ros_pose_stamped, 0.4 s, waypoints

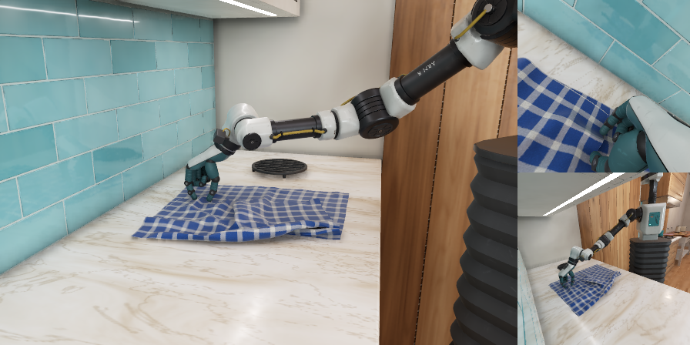R 438 -659 16, 5 5 -100, 67 -75 0, 15, tips 15 26 123, 16 67 125, 6 44 73, -10 40 65, -21 39 59. Camera 825 321 376, -47 -84 -27, -87 49 0
pose: {position: {x: 0.4378, y: -0.6590, z: 0.0156}, orientation: {x: -0.934, y: -0.356, z: -0.034, w: 0.013}}
gripper: {position: 0.0146}
thumb: {thumb_x: 0.0153, thumb_y: 0.0259, thumb_z: 0.1234}
index: {index_x: 0.0156, index_y: 0.0674, index_z: 0.1245}
middle: {middle_x: 0.0065, middle_y: 0.0437, middle_z: 0.0734}
ring: {ring_x: -0.0100, ring_y: 0.0403, ring_z: 0.0652}
little: {little_x: -0.0213, little_y: 0.0389, little_z: 0.0593}

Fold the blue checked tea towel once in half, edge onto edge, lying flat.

pose: {position: {x: 0.4375, y: -0.6609, z: 0.0458}, orientation: {x: -0.972, y: -0.225, z: -0.073, w: -0.003}}
gripper: {position: 0.0614}
thumb: {thumb_x: 0.0148, thumb_y: -0.0085, thumb_z: 0.1237}
index: {index_x: 0.0147, index_y: 0.1019, index_z: 0.1245}
middle: {middle_x: 0.0065, middle_y: 0.0436, middle_z: 0.0742}
ring: {ring_x: -0.0102, ring_y: 0.0405, ring_z: 0.0660}
little: {little_x: -0.0214, little_y: 0.0390, little_z: 0.0601}
